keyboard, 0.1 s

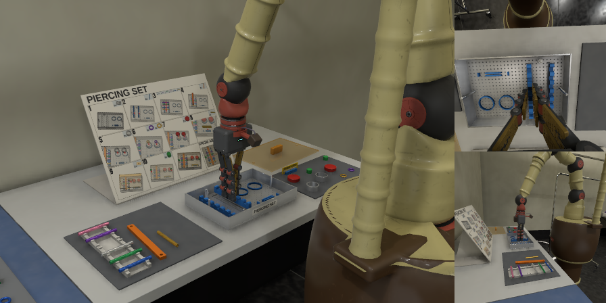R 21 564 1125, 1 100 0, -74 1 -67, 9. Base. Camera 605, 1 37 93, 100 -2 0

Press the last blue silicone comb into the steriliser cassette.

> f2 x9
